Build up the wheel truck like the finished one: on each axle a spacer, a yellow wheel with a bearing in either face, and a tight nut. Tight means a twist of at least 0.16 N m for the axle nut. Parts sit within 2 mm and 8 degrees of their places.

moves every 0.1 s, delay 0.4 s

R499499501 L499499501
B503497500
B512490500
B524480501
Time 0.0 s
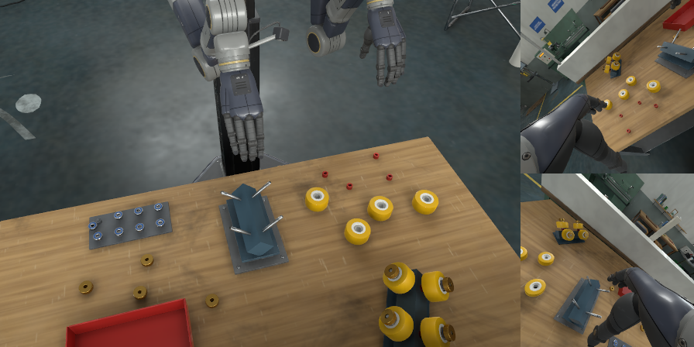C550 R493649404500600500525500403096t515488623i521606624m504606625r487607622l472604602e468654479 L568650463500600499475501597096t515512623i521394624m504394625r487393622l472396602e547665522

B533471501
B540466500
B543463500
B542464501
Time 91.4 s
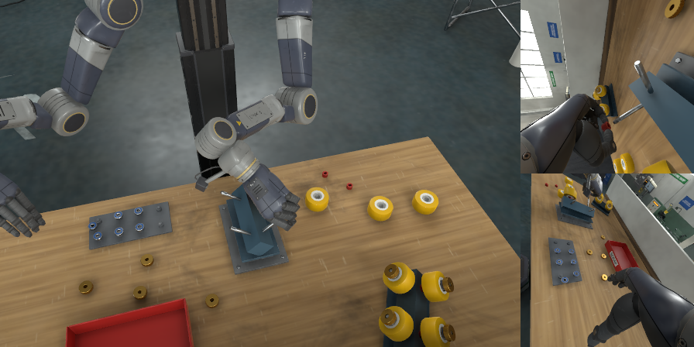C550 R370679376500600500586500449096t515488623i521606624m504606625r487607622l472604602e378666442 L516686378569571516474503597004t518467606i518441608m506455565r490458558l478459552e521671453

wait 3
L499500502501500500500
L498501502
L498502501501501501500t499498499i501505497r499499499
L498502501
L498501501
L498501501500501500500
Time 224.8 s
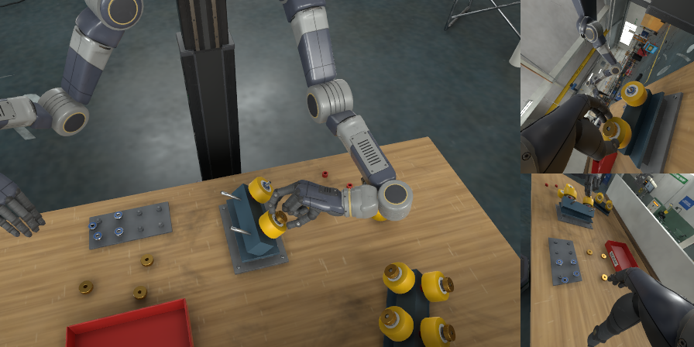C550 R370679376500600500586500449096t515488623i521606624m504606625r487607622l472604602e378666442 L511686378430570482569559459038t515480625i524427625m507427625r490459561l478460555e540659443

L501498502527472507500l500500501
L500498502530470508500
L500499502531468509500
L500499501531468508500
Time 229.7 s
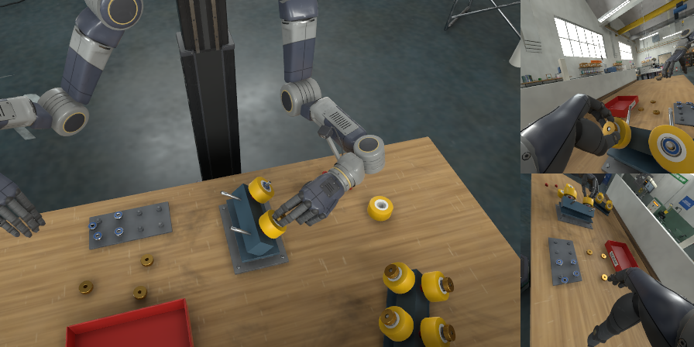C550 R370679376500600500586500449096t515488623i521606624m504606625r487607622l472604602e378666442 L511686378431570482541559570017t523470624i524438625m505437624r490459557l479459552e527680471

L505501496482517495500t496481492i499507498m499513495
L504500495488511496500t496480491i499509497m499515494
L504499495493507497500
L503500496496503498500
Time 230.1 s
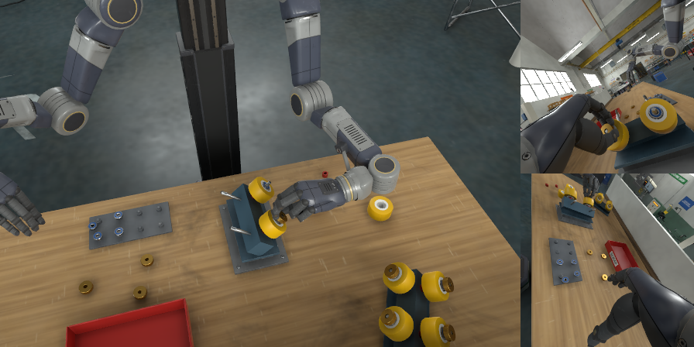C550 R370679376500600500586500449096t515488623i521606624m504606625r487607622l472604602e378666442 L510686379430569482567572518009t523464622i523444623m507436625r490458556l478458551e535672456

Lt492486495
hold
L504500496
hold
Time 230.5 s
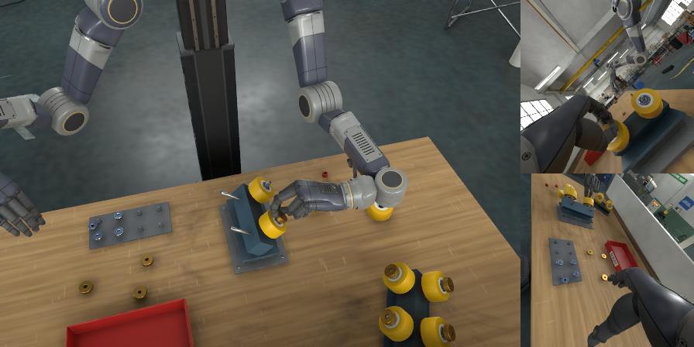C550 R370679376500600500586500449096t515488623i521606624m504606625r487607622l472604602e378666442 L510686379430569483571570495001t527457620i524445624m506437625r490457556l478458551e537668452

hold
L503500496498501499500
L504500496495505498500
L504500496492507497500
L504500497490509496500
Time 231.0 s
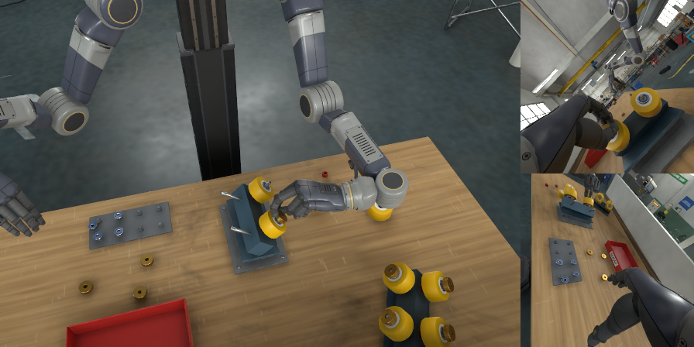C550 R370679376500600500586500449096t515488623i521606624m504606625r487607622l472604602e378666442 L510686379430569483571570494000t528456620i524445624m506437625r490457556l478458551e537668452

L504500497489510496500
L504500496489510497500t491488494i497512496m499515494
L504500496491508497500
L504500496493506497500
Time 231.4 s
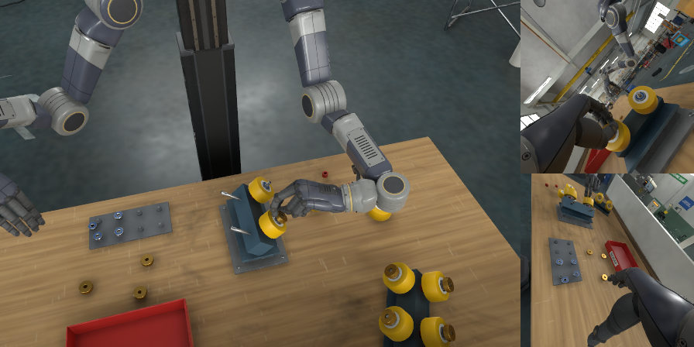C550 R369679376500600500586500449096t515488623i521606624m504606625r487607622l472604602e378666442 L510686379430569483571567478000t528454620i524444624m506438625r490457556l478458551e539664448

Lt490489495i497513495m500515494
hold
L504500496499499499500
hold
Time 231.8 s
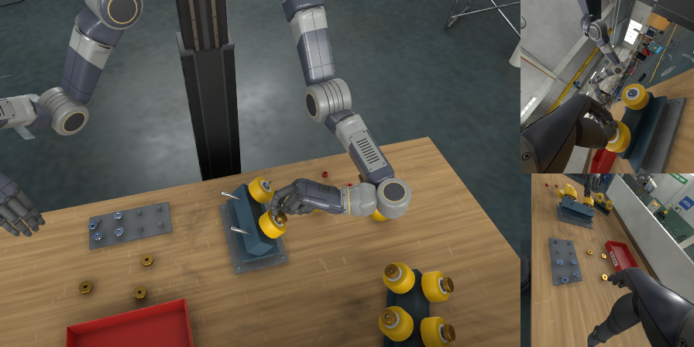C550 R370679376500600500586500449096t515488623i521606624m504606625r487607622l472604602e378666442 L510686379430569483569561461000t529452619i524444625m505439625r490457556l478458551e540661444

hold
Lt491493497i498510496m500512495r500500501l500500501
Lt489507502i500499499m501501498r500501504l501502502
Lt487524505i501486501m501489500r500502509l501502505
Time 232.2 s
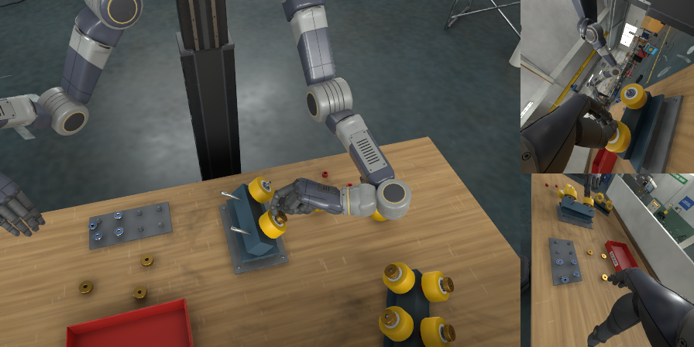C550 R370679376500600500586500449096t515488623i521606624m504606625r487607622l472604602e378666442 L510686379429569483568560458000t529452619i523444625m505440625r490457556l478458551e540659443

Lt489530506i501483501m501486500r500501506l501502507
Lt487535506i500482500m500486500r500501503l500501506
Lt485533504i500491500m500493500r500500502
Lt491511500i500497500m500498500l500500502
Lt498499500r500500502
Lt501493500
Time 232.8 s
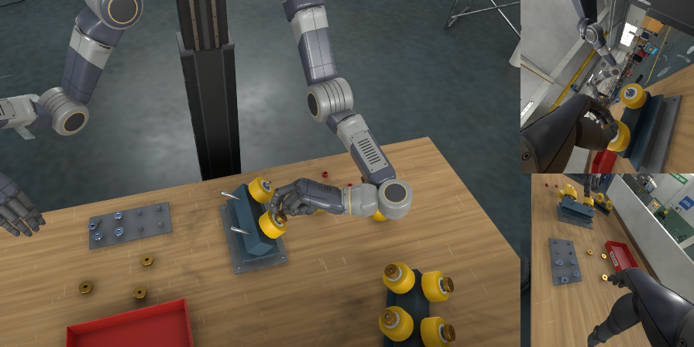C550 R370679376500600500586500449096t515488623i521606624m504606625r487607622l472604602e378666442 L511686379430569483569559458012t528459620i524433626m506431625r490459563l479461555e541659443

Lr500501501
L501500501502498500500
L501500501506494501500
L500499501511489503500
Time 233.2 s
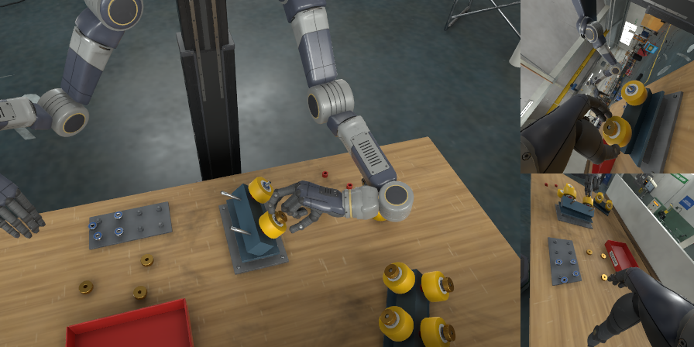C550 R370679376500600500586500449096t515488623i521606624m504606625r487607622l472604602e378666442 L511686378430569482569559458047t513486624i524424626m507424625r490459565l479461559e541659443

L500499502517482505500
L500499502521478506500
L501499502522477506500
L500499501519480505500
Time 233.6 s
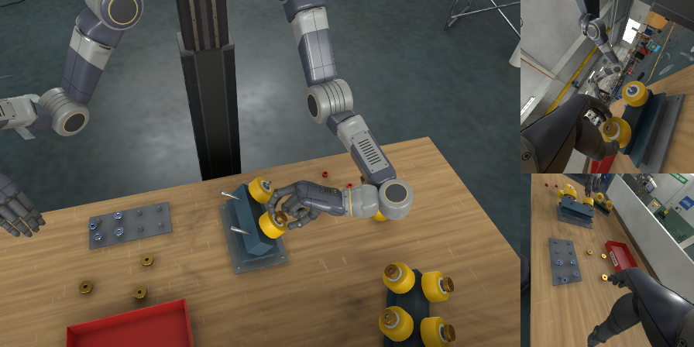C550 R370679376500600500586500449096t515488623i521606624m504606625r487607622l472604602e378666442 L511686378431570482571562467043t515482624i524425626m507424625r490460566l479461560e540662446

L500499501514486504500
L500500501508492502500
L501500501
hold
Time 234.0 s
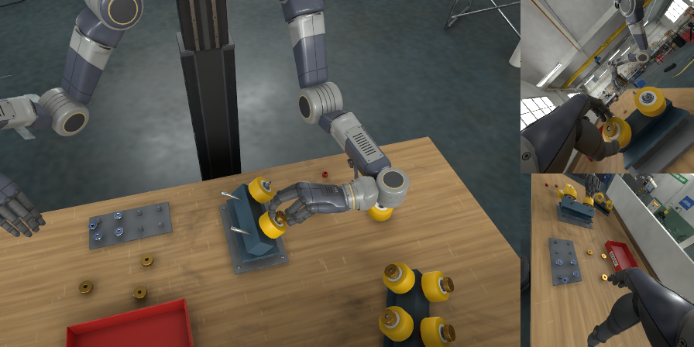C550 R370679376500600500586500449096t515488623i521606624m504606625r487607622l472604602e378666442 L511686378431570482569571511043t515482624i524425626m507424625r490460566l479461560e534672456

Lt500496500i500505500m500504500
Lt500495500
Li500506500m500505500
Lt500496500i500506500m500505500
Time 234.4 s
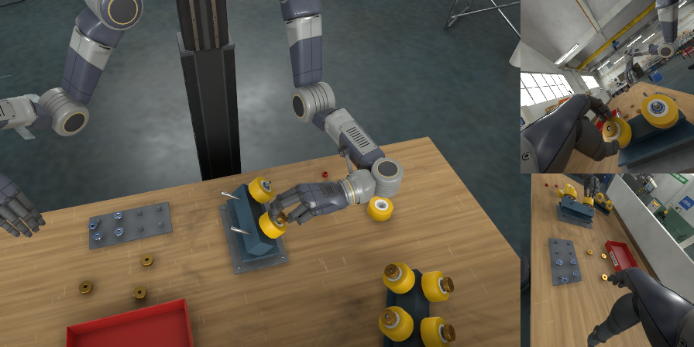C550 R370679376500600500586500449096t515488623i521606624m504606625r487607622l472604602e378666442 L511686377431570482565571526043t515482624i524425626m507424625r490460566l479461560e533673459

Lt500496500i500506500
Lt500496500i500506500m500505500
Lt500495500i500506500m500505500
Lt500495500i500501500
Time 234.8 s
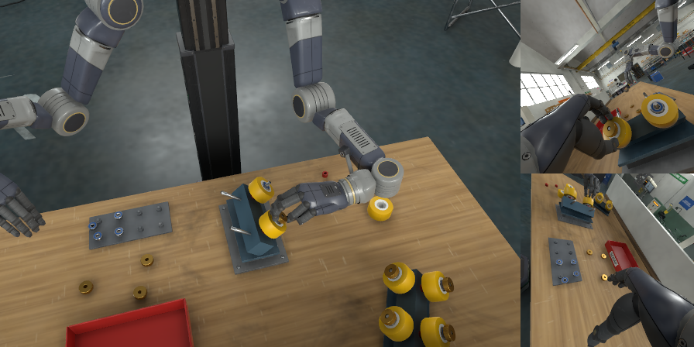C550 R370679376500600500586500449096t515488623i521606624m504606625r487607622l472604602e378666442 L511686378431570482565571526032t515477624i524431626m506430625r490460566l479461560e533673459

Lt500499500i499503499m499500500
Lt501487496i498508497m499505497r500500499l500500499
Lt502475491i498515495m499511495r500500497l500500497
Lt503471489i498516494m500513494l501500497
Li497517494m500513495r500500497
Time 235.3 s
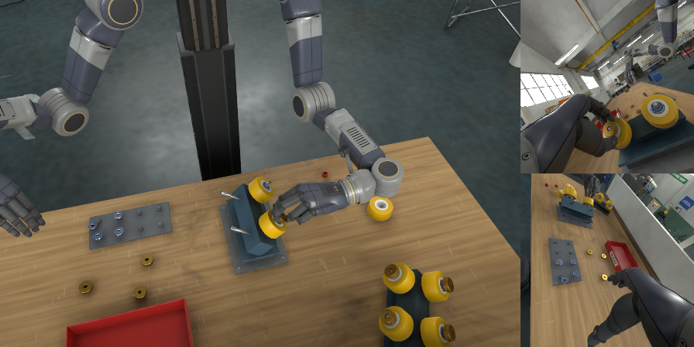C550 R370679376500600500586500449096t515488623i521606624m504606625r487607622l472604602e378666442 L511686378431570482565571526024t515474625i524435626m506434625r490460566l479461560e533673459

Lt503476492i497515495m500511496r500500497l501499498
L501499501497503500500t503478493i497514496l500500498
L501499501494505499500t503477492m500510496r500500497l500500498
L501499501493506498500r500500497l500500498
L501500502493507498500
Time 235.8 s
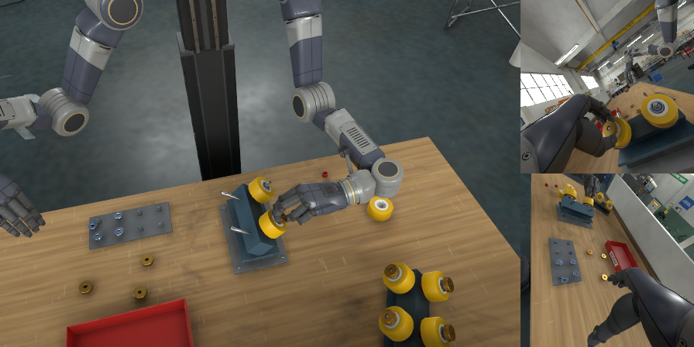C550 R370679376500600500586500449096t515488623i521606624m504606625r487607622l472604602e378666442 L511686378431570482565571526021t515471624i524436625m506435624r490460562l479461557e533673459

L501500502493508498500t500475491i498515495r500499498l500499498
L501500502493508498500t500473490i498517494m500512496l500499498
L501500502492508498500t499470488i497519493m499513495r499499498
L501499503492508498500t499468487i497520493r499499499l500499499
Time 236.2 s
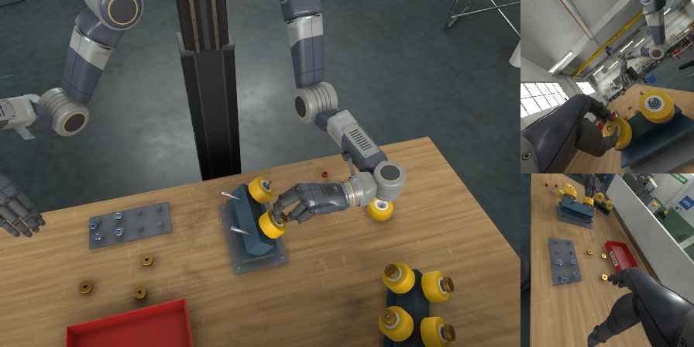C550 R370679376500600500586500449096t515488623i521606624m504606625r487607622l472604602e378666442 L511686377431570481568572515021t517472624i524436626m506436624r491460559l479460554e534672457

L501499503493507498500t498469487m500513494
L501500502494506499500t497469487r500498499l500499499
L501499503496504499500
L501499503
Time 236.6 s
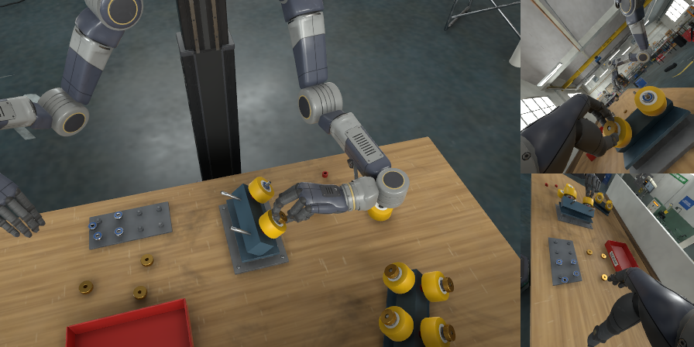C550 R370679376500600500586500449096t515488623i521606624m504606625r487607622l472604602e378666442 L511686377431570482571570496019t519471624i524436626m505437625r490459557l479459552e537668452

Lt494470487
L501500503500501500500
hold
hold
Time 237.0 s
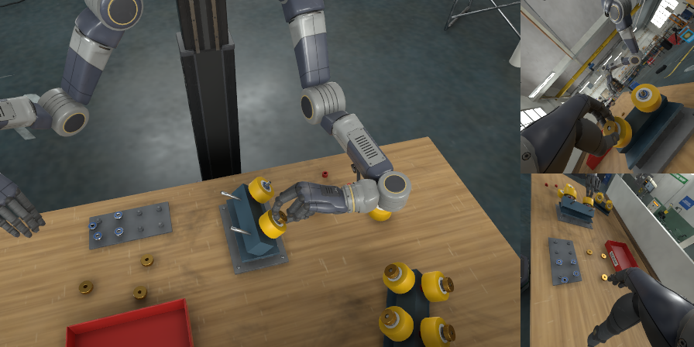C550 R370679376500600500586500449096t515488623i521606624m504606625r487607622l472604602e378666442 L511686377431570481572569489019t520470624i525436626m505437625r490457556l478458551e538666450

Lt493470487
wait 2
Lt495484495i498510497m500507497
Lt501500500i500500501m500501500
Lt500502500i500498500m500499500
Lt500503500i500497500m500497500
Lt499503500i500497499m500497500
Lt498507500i500491499m501493500r500501502l500501501
Lt497509500i499490499m501488500r500503503l501503503
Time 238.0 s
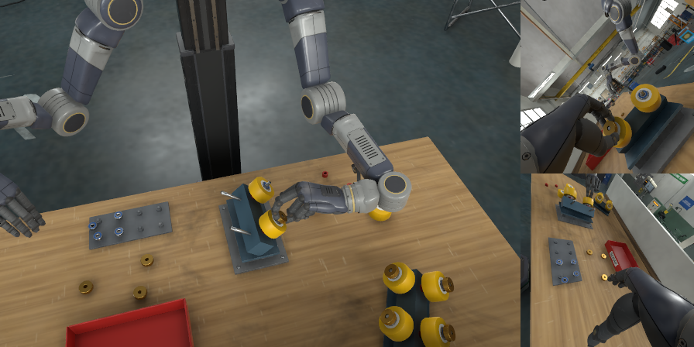C550 R370679376500600500586500449096t515488623i521606624m504606625r487607622l472604602e378666442 L511686378430570482572569489022t521472624i525435627m505435625r490457556l478458551e538666450

Lt496508500m501491500r500502506l501502505
Lt497504500i499497500m501496500r500501504l500501504
Lr500500503l500500502
Lm500501500r500500502l500500503
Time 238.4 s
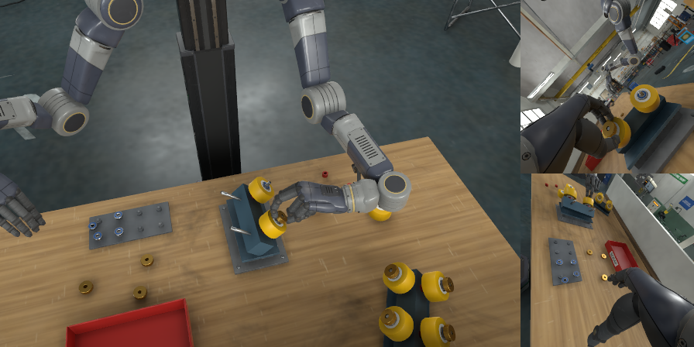C550 R370679376500600500586500449096t515488623i521606624m504606625r487607622l472604602e378666442 L511686378431570482572569488032t519477624i525429626m505430625r490458557l478459551e538666450

Lt499500500r500500502
Lr500500502l500500503
Lr500500502
Lr500500502
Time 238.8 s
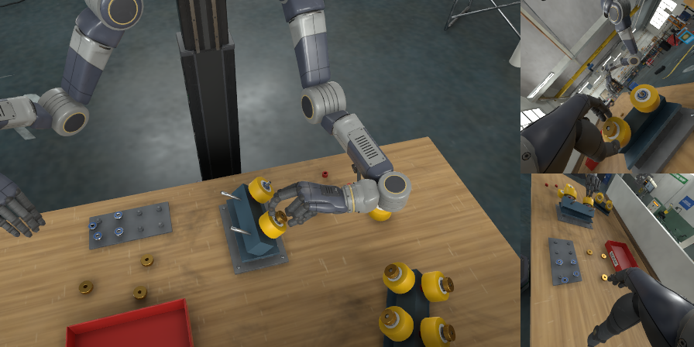C550 R370679376500600500586500449096t515488623i521606624m504606625r487607622l472604602e378666442 L511686378431570482572569488044t516482624i524424625m507423625r490460562l478461556e538666450

Lr500500502
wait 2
L500499501503497501500
L500499501507493502500
L500499502512487503500
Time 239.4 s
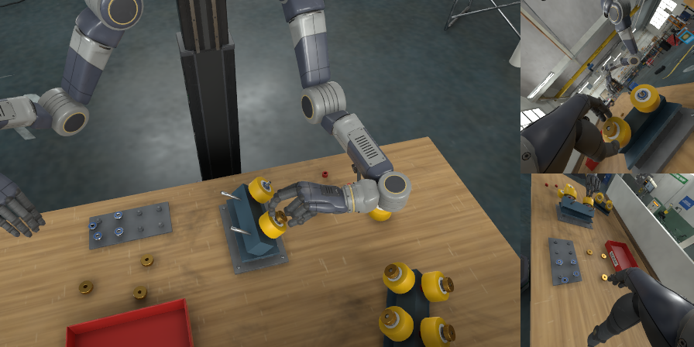C550 R370679376500600500586500449096t515488623i521606624m504606625r487607622l472604602e378666442 L511686378431570482572569488044t515482624i524424625m506424625r490460566l478461559e538666450

L500499502516483504500
L501499502514486504500
L501499501509491503500
L501499500504495501500
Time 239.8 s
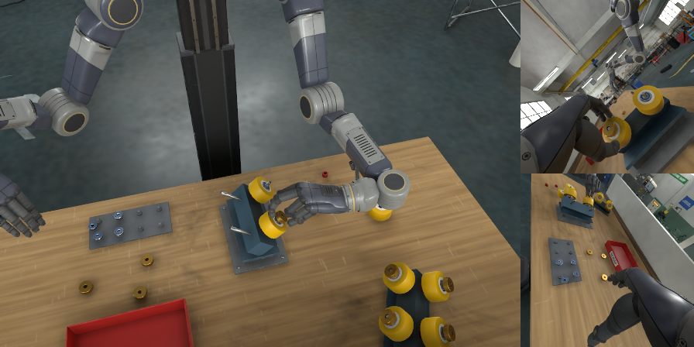C550 R370679376500600500586500449096t515488623i521606624m504606625r487607622l472604602e378666442 L511686378431570482571571504044t515482624i524424625m506424625r490460566l478461559e536669453

hold
L500500502
L500500502t500496500i500504500m500504500
Lt500495500i500505500m500505500
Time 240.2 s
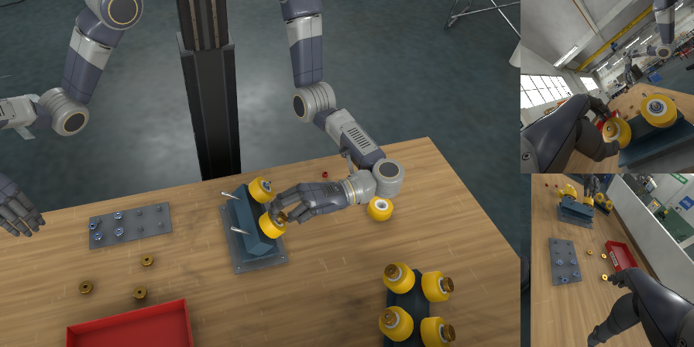C550 R370679376500600500586500449096t515488623i521606624m504606625r487607622l472604602e378666442 L511686378431570482565571526044t515482624i524424625m506424625r490460566l478461559e533673458

Li500505500m500505500
Lt500496500i500505500m500505500
Lt500497500i500505500m500505500
Lt500497500i500505500m500505500
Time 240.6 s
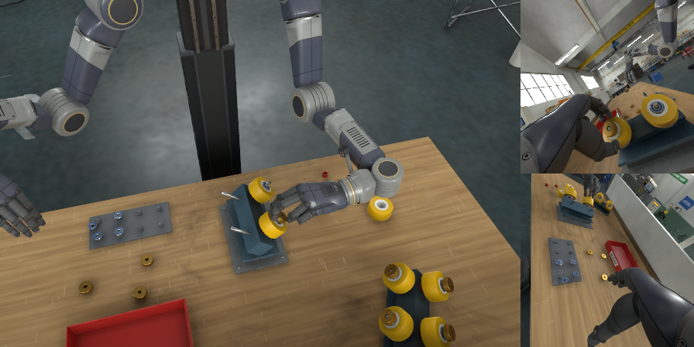C550 R370679376500600500586500449096t515488623i521606624m504606625r487607622l472604602e378666442 L511686378431570482565571526038t515480624i524427625m506427625r490460566l478461559e533673459

Lt500497500i500505500m500505500
Lt500496500i500505500m500505500
Lt500496500i500506500m501500500
Lt499500500i499502500m500501500
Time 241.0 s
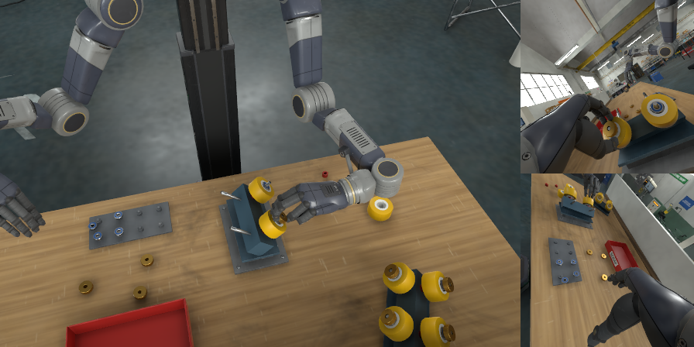C550 R370679376500600500586500449096t515488623i521606624m504606625r487607622l472604602e378666442 L511686378431570482565571525028t515476624i524433625m506433625r490460566l478461559e533673459

Lt501483495i498509497m500509496r500500499l501500499
Lt503468487i497517493m499517492r500500497l501500497
Lt504468487
Lt504468487i497518493m499517492r500500497
Lt504468487m499517493r500500497l500500498
Lt504467486m499518492l500500498
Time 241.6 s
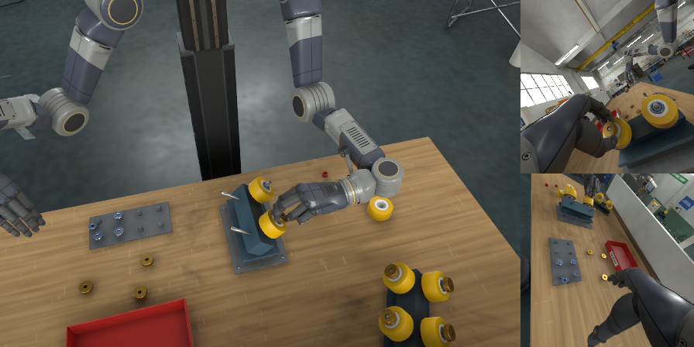C550 R370679376500600500586500449096t515488623i521606624m504606625r487607622l472604602e378666442 L511686378431570482565571525022t515473624i524436626m507435625r490460566l479461559e533673459

Lt505466485i497519493r500500497l500499498
Lt505465485r500500497l500499498
Lt505464484m498519491l500499498
Lt505463483i496520492m498520491r500499497l500499498
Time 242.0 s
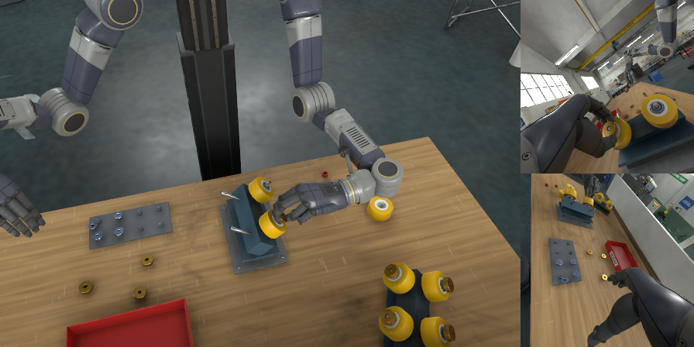C550 R370679376500600500586500449096t515488623i521606624m504606625r487607622l472604602e378666442 L511686378431570482565571525020t515472624i524437625m507436625r490460561l479461555e533673459

L501499502497503500500i496521492l500499498
L501499502494506499500t505462482i495521491
L501499501492509498500t505460480i495522490m501520490r499499499l500499499
L501499502490510497500t505458478i495524490m501520490
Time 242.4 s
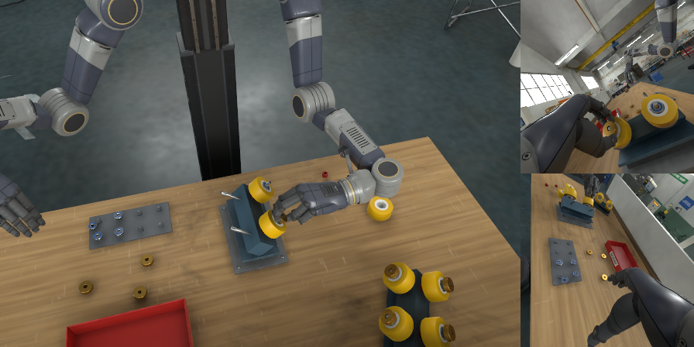C550 R370679376500600500586500449096t515488623i521606624m504606625r487607622l472604602e378666442 L511686378431570482565571525019t515471624i525437625m505437625r490460558l479459552e533673459

L501499502490510497500r500498499
L501500503490511497500
L501500504490511498500t499457478
L501500505490511498500
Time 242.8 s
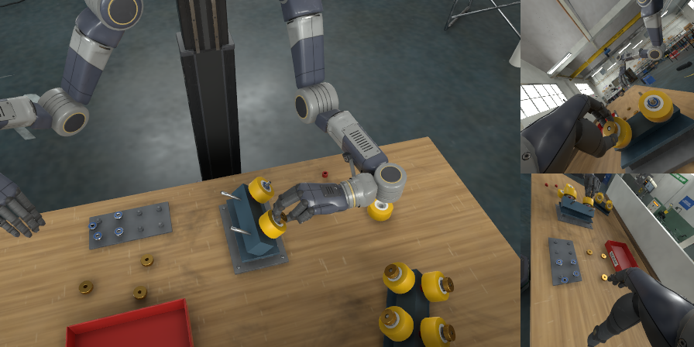C550 R370679376500600500586500449096t515488623i521606624m504606625r487607622l472604602e378666442 L511686377431570481569571509020t519472624i525437625m509437625r490458556l478458551e535670454

L501500505489512497500
L502501505489512497500
L502501502491510497500t496457478i491519492r499500500
L502501501493508497500
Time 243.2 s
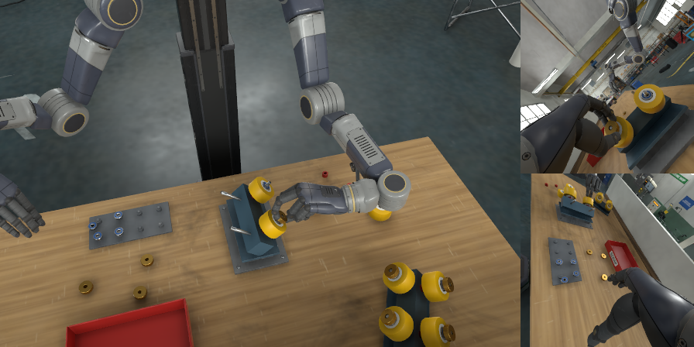C550 R370679376500600500586500449096t515488623i521606624m504606625r487607622l472604602e378666442 L511686377430569481572569488018t524472624i529439625m510438624r490457556l478458551e538666449

L502501501495504499500
Lt497459478m494522489
hold
hold
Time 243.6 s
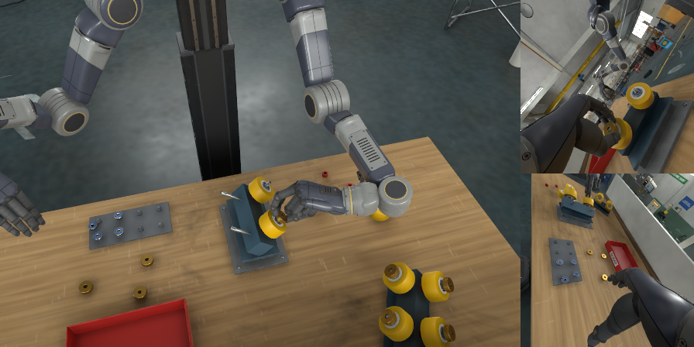C550 R370679376500600500586500449096t515488623i521606624m504606625r487607622l472604602e378666442 L511686378430570483571563470017t522470624i525441625m511436625r490457556l478458551e539662446

Lt498462480m502524488
L502497492499498499500t497477487i498517492m504524489
L503499492i498518492m502523489
Lt496478487i497518492m496523489
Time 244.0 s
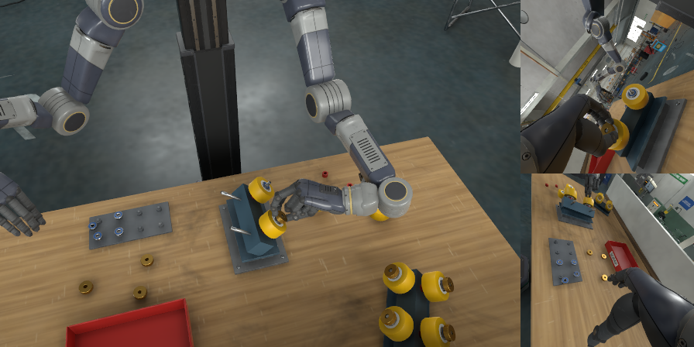C550 R370679376500600500586500449096t515488623i521606624m504606625r487607622l472604602e378666442 L511687380430569484570563466000t524452617i521446623m500437625r490457556l478458551e540662445

Lt495477486i494520491m495524488
hold
Lt496478487m498524488
Lt495489494i498511495m499515492r500501502l500501501
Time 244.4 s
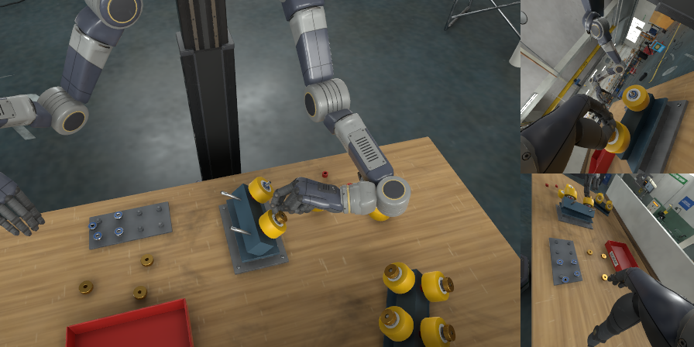C550 R369679376500600500586499449096t515488623i521606624m504606625r487607622l472604602e378666442 L510686380430570484570562465000t527449617i525446624m508440625r490457556l478458551e539661445

Lt491513504i500492500m500497498r500501504l501501503
Lt488532507i502481501m500485500r501503507l501503506
Lt487537507i501481501m500483500r500502508l501502507
Lt485544507i500485501m500485501
Lt483544504m500494500
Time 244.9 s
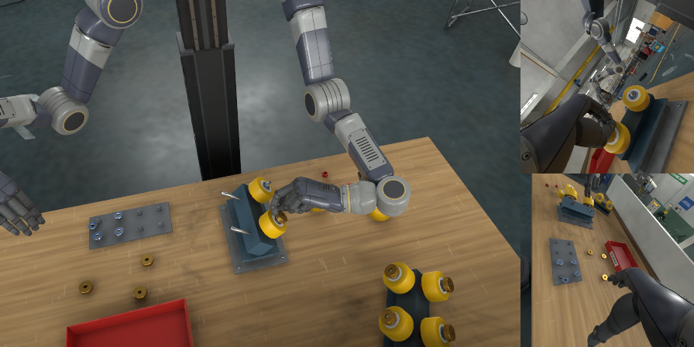C550 R369679377500600500586499449096t515488623i521606624m504606625r487607622l472604602e378666442 L510686380430570484570562465000t527449618i524445625m506440625r490458557l478458551e539661445

Lt492515499m500499500l500500501
Lt500496500m500502500l500500501
Lt503489501
Lt503490501m500501500
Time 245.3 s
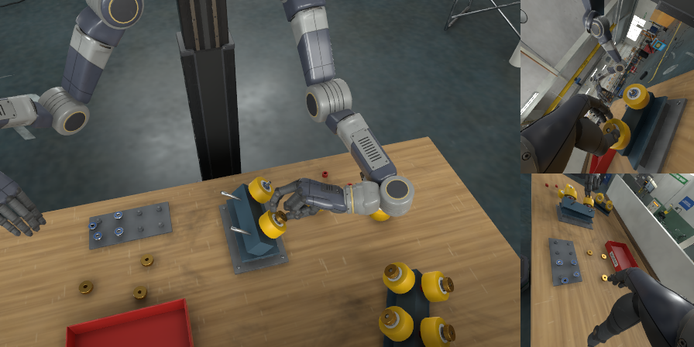C550 R370679376500600500586500449096t515488623i521606624m504606625r487607622l472604602e378666442 L512686378430570482571562466045t516484624i524425626m506423625r490460565l479461559e540661444

Lt502495500
hold
hold
hold
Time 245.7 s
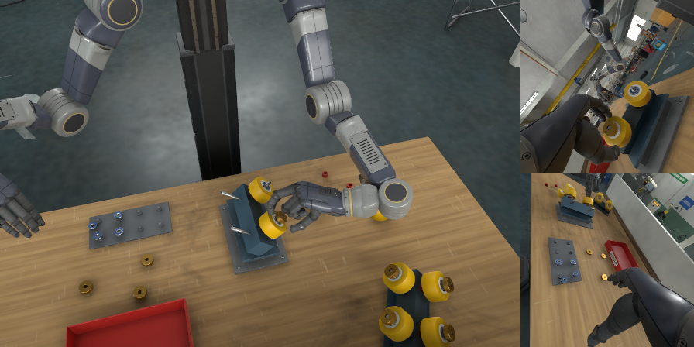C550 R370679376500600500586500449096t515488623i521606624m504606625r487607622l472604602e378666442 L511686378431570482571562466047t514486624i524424626m506424625r490460566l479461560e540661445

hold
L504495503
L508491504
L511488504
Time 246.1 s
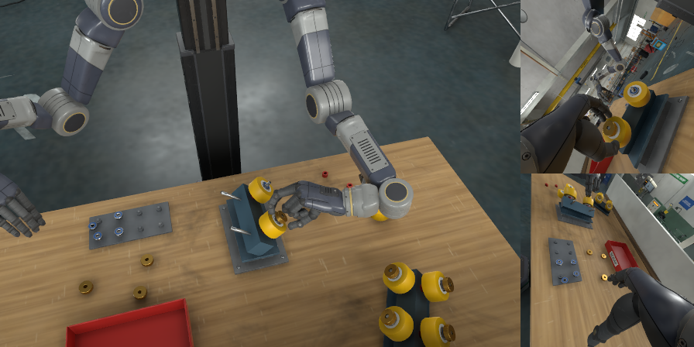C550 R370679376500600500586500449096t515488623i521606624m504606625r487607622l472604602e378666442 L511686377431570482571562466044t515482624i524424626m506424625r490460566l479461560e540661445

L512486504
L511484505502497499500
L507483505504493498500e504508510
L501483503505490497500
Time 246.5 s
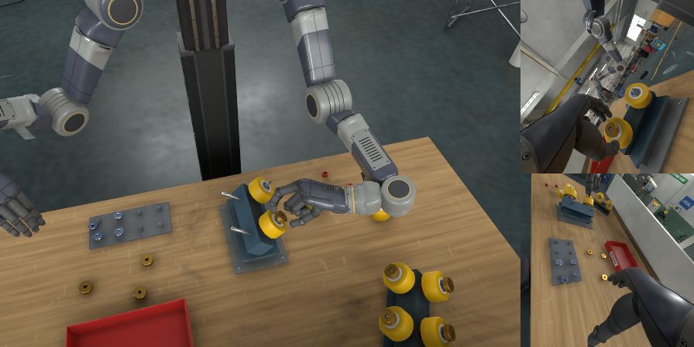C550 R370679376500600500586500449096t515488623i521606624m504606625r487607622l472604602e378666442 L513684378431570482571562466044t515482624i524424626m506424625r490460566l479461560e541661445

L495483503506489496500t500501500m500499500e498511513
L488485502506487496500
L484487501507486496500
L480488499507486496500
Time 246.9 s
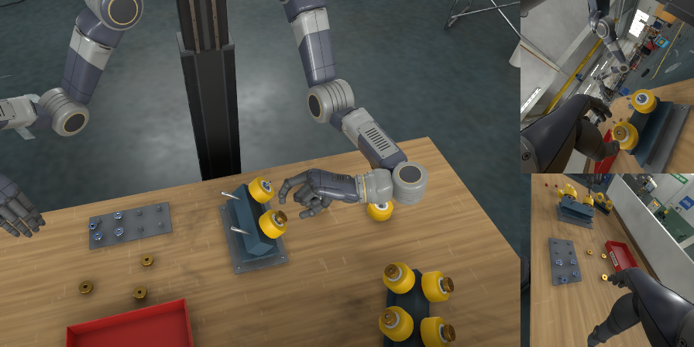C550 R370679376500600500586500449096t515488623i521606624m504606625r487607622l472604602e378666442 L517677379434572480575561474044t515482624i524424626m506424625r490460566l479461560e542664449

L477489498507485496500i500499500
L474490499508485496500
L473491499508485495500
L472492498507485495500
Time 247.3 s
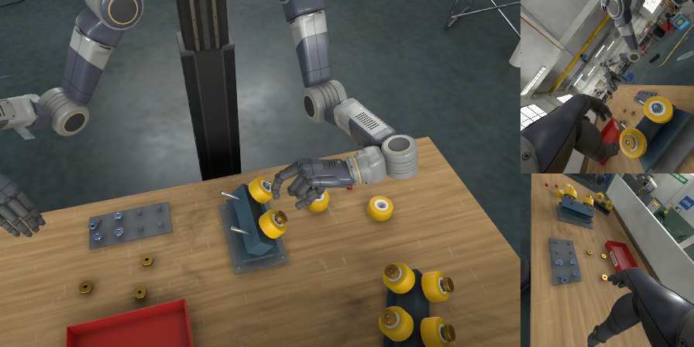C550 R370679376500600500586500449096t515488623i521606624m504606625r487607622l472604602e378666442 L512671379444579476582557497045t515483624i524424626m506423625r490460566l479461560e537670455

L471494497507485496500
L470496497507486496500
L470497497507486495500
L468499496507485495500
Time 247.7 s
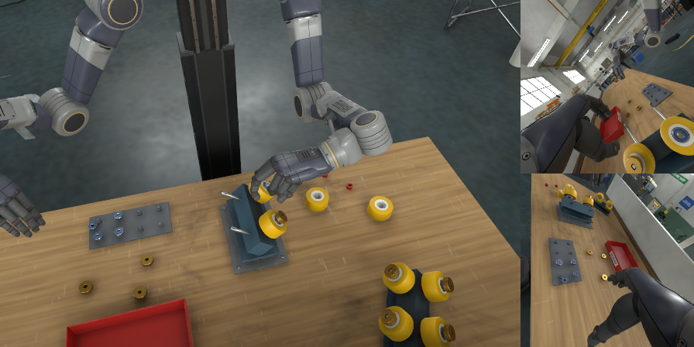C550 R370679376500600500586500449096t515488623i521606624m504606625r487607622l472604602e378666442 L500667378456586474584549522045t515483624i524423626m506423625r490460566l479461560e532673458

L466501494507485496500t500501500m500499500
L466503494507485496500
L467504496507485495500
L466505496507485495500
